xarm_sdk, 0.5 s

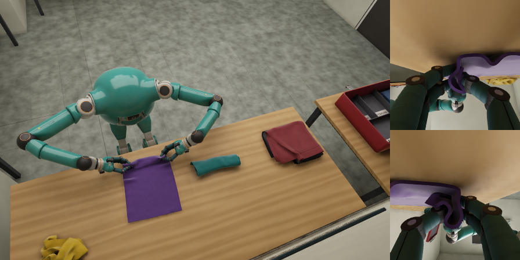R 455 -104 828, 6 82 -57, -100 1 -8, 1, tips 0 -12 147, 12 5 147, -12 7 148. L 470 108 830, -6 -82 -57, 99 -13 8, 2, tips 0 12 146, 12 -7 147, -12 -5 147. Base. Camera 1116 -74 2130, -48 27 -83, 37 92 8
right.set_servo_cartesian([454.6, -103.7, 828.2, -171.7, 54.6, -83.8])
right.set_gripper_position(8)
right.move_thumb(0.0, -12.4, 146.6)
right.move_index(11.5, 4.9, 147.1)
right.move_middle(-11.5, 6.8, 147.7)
left.set_servo_cartesian([470.3, 107.6, 829.7, 171.8, 54.8, 75.9])
left.set_gripper_position(11)
left.move_thumb(0.0, 12.4, 146.0)
left.move_index(11.5, -7.4, 147.0)
left.move_middle(-11.5, -5.1, 146.6)
base.move(0.0, 0.0, 0.0)

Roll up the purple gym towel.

right.set_servo_cartesian([455.0, -103.8, 834.4, -179.0, 56.8, -92.6])
right.set_gripper_position(0)
right.move_thumb(0.0, 20.3, 127.0)
right.move_index(11.5, -17.8, 133.8)
right.move_middle(-11.5, -19.0, 133.1)
left.set_servo_cartesian([470.5, 108.5, 836.0, 179.0, 57.0, 84.6])
left.set_gripper_position(0)
left.move_thumb(0.0, -18.8, 127.0)
left.move_index(11.5, 17.8, 133.4)
left.move_middle(-11.5, 17.7, 133.6)
